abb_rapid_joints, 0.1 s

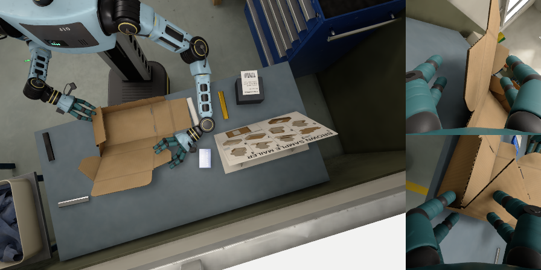R joints -26 5 -14 139 -143 77 151, 333 -20 93, 33 72 -61, 53 39 75, 50, tips 19 -32 131, 19 35 131, -19 29 131, -19 -30 131. L joints 4 52 -10 77 148 -58 31, 533 318 134, 59 -81 -4, -56 -45 69, 88, tips 19 53 133, 19 -51 133, -19 -50 133, -19 51 133. Torso joints 704. Base. Camera 570 475 1110, -13 0 -99, 2 100 0
T_ROB_R: MoveAbsJ [-25.8,4.5,-14.1,139.2,-142.8,77.4,151.2], vmax, fine, tool0;
T_ROB_R: g_MoveTo 50.4;
T_ROB_R: Set_thumb [18.6,-31.9,131.2];
T_ROB_R: Set_index [18.6,34.7,130.9];
T_ROB_R: Set_middle [-18.6,28.5,131.3];
T_ROB_R: Set_ring [-18.6,-30.4,130.8];
T_ROB_L: MoveAbsJ [4.3,52.3,-10.3,77.0,148.0,-58.1,31.5], vmax, fine, tool0;
T_ROB_L: g_MoveTo 88.1;
T_ROB_L: Set_thumb [18.7,53.3,132.6];
T_ROB_L: Set_index [18.6,-51.1,133.3];
T_ROB_L: Set_middle [-18.6,-50.4,133.1];
T_ROB_L: Set_ring [-18.6,51.0,133.3];
Set_torso [704.1];
Set_base [0.0,0.0,0.0];

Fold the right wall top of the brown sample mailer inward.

T_ROB_R: MoveAbsJ [-25.6,4.5,-14.2,139.1,-143.0,77.4,151.2], vmax, fine, tool0;
T_ROB_R: g_MoveTo 52.0;
T_ROB_R: Set_thumb [18.6,-36.2,131.2];
T_ROB_R: Set_index [18.6,36.1,131.4];
T_ROB_R: Set_middle [-18.6,35.4,131.2];
T_ROB_R: Set_ring [-18.6,-35.4,130.8];
T_ROB_L: MoveAbsJ [13.6,43.5,-11.8,65.3,144.4,-71.1,29.4], vmax, fine, tool0;
T_ROB_L: g_MoveTo 78.3;
T_ROB_L: Set_thumb [18.7,45.6,131.4];
T_ROB_L: Set_index [18.6,-46.1,131.1];
T_ROB_L: Set_middle [-18.6,-44.9,130.9];
T_ROB_L: Set_ring [-18.6,46.1,131.1];
